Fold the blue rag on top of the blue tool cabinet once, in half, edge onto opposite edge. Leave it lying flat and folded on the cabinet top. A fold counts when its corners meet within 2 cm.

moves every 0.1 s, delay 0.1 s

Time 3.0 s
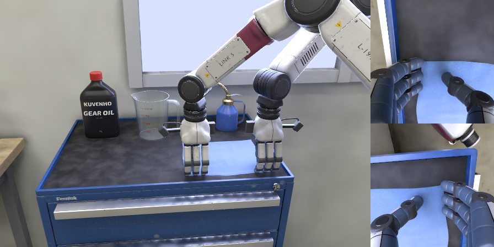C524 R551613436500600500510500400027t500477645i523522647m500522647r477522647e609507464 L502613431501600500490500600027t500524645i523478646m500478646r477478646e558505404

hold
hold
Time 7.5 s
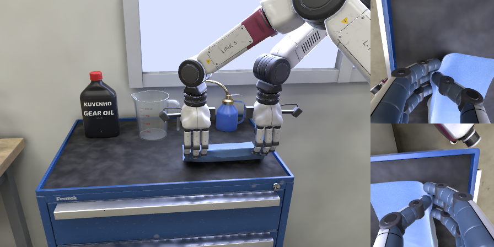C524 R551604441500600500510500400000t500490644i523496645m500508647r477502645e613504467 L502604436500600500490500600000t500508644i523503645m500491648r477498645e562503405

R497490522 L498490522
R498497514 L499497514
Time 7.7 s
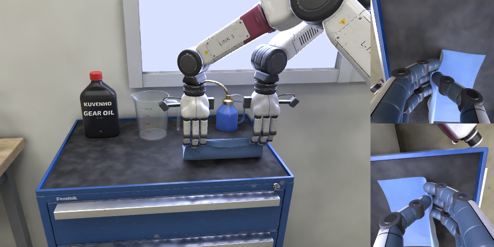C524 R550599449500600500510500400000t500490644i523496645m500508647r477501645e616502471 L502599444500600500491500600000t500508644i523503645m500491648r477498645e561503405

R499500507
hold
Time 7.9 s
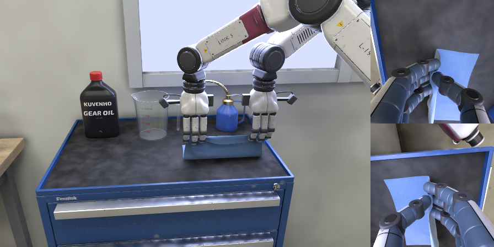C524 R550598451500600500510500400000t500490644i523496645m500508647r477501645e617503473 L502598446500600500491500600000t500508644i523503645m500491648r477499645e561504406

L500500500
hold
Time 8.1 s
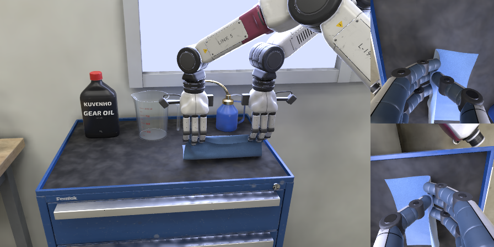C524 R550599451500600500510500400000t500490644i523496645m500508647r477501645e617503473 L502598446500600500491500600000t500508644i523503645m500491648r477499645e561505406

R500501502 L500501503
R499502508 L499503508500499500500
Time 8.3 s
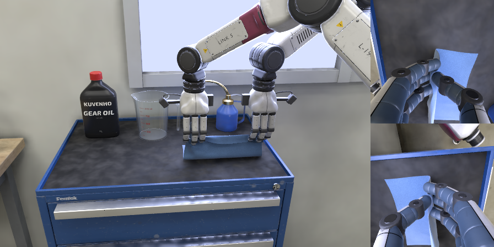C524 R550599451500600500510500400000t500490644i523496645m500508647r477501645e617503473 L502598447500600500491500600000t500508644i523503645m500491648r477499645e561505406

R498506516 L498507514e492510503
R497513525500499500500 L498513523500498500500e488517505
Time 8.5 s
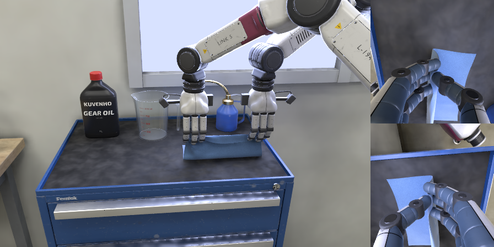C524 R550599454500600500510500400000t500490644i523496645m500508647r477501645e617503474 L502599449500600500490500600000t500508644i523503645m500491648r477499645e561506407

R497519529500498500500 L497518526
R497521526500498500500 L498521524500498500500
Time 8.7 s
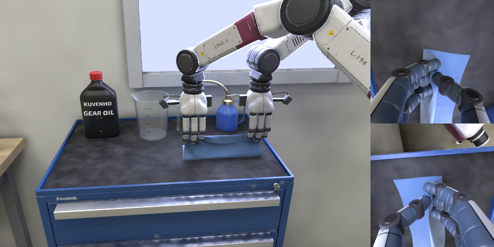C524 R549602459500600500511500401000t500490644i523496645m500508647r477501645e616505477 L501602454500600500489500599000t500508644i523503645m500491648r477499645e558509408

R498519519 L499520517501498501500
R499514511501499500500 L499515510
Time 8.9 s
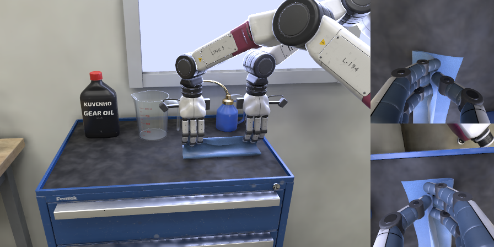C524 R548606464500600500512500401000t500490644i523496645m500508647r477501645e616508480 L501606458501600499488501599000t500508644i523503645m500491648r477499645e556515411

R500508506 L499509505
L500504502
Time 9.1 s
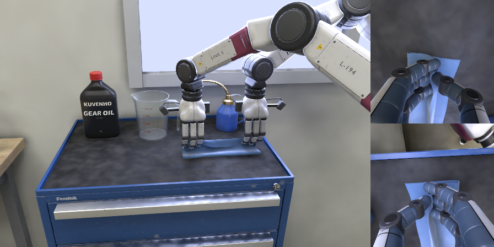C524 R548609466500600500513500401000t500490644i523496645m500508647r477501645e615511481 L500609460500600500487500599000t500508644i523503645m500491648r477499645e556518413

hold
hold
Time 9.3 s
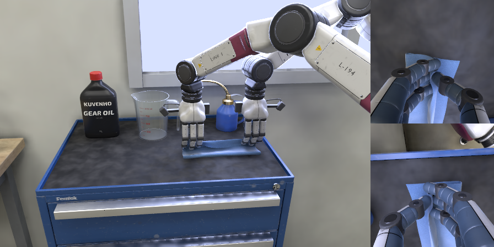C524 R548610467500600500513500401000t500490644i523496645m500508647r477501645e615511482 L501610461500600500487500599000t500508644i523503645m500491648r477499645e556519413

hold
R500498497 L500497497
R501494493 L501493493
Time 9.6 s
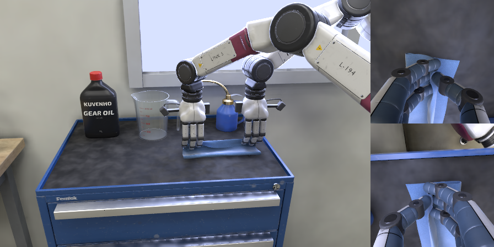C524 R548610467500600500513500401000t500490644i523496645m500508647r477501645e615511481 L501610461500600500487499599000t500508644i523503645m500491648r477499645e556518413

R502489487 L502489487
R502487484 L502487483
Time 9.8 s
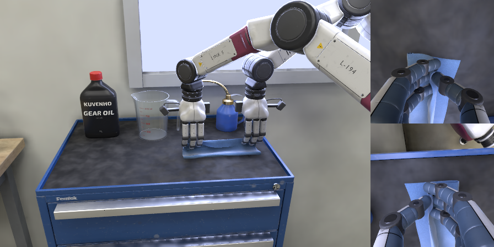C524 R548609466500600500513500401000t500490644i523496645m500508647r477501645e615510481 L501609459500600500487499599000t500508644i523503645m500491648r477499645e556517412

R501493488 L502492484
R500501495 L501500490
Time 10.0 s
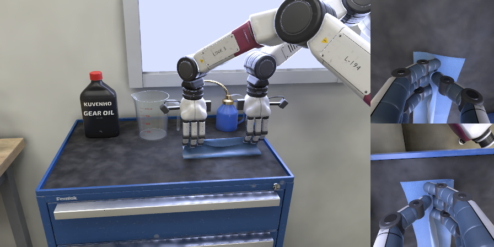C524 R549606462500600501513501401000t500490644i523496645m500508647r477501645e616508479 L501606456499600501487499599000t500508644i523503645m500491648r477499645e557513410

R499508506 L499508502
R498512514 L498513511
